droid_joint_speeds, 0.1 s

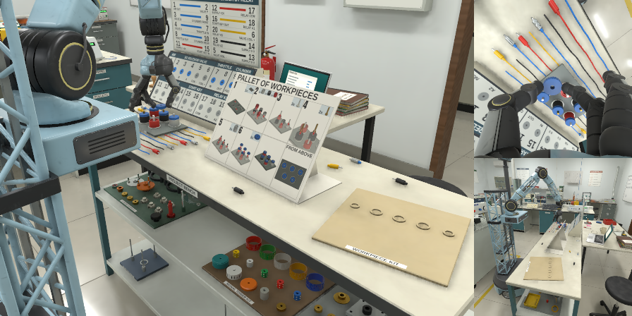R joints -21 40 17 105 -20 37 -79, 598 363 134, 0 -1 -100, -64 77 -1, 34, tips 0 -31 176, 30 100 174, 0 27 178, -30 100 175. Torso joints 582. Base. Camera -310 -841 566, 68 62 -41, 67 -74 -1

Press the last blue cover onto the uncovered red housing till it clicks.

[-0.22, 0.23, 0.00, -0.40, -0.01, 0.18, 0.14, 0.87, 0.000, 0.000, 0.000, 0.000, 0.000, 0.000, 0.000, 0.000, 0.000, 0.000, 0.000, 0.000, -0.001, 0.000, 0.000, 0.00]
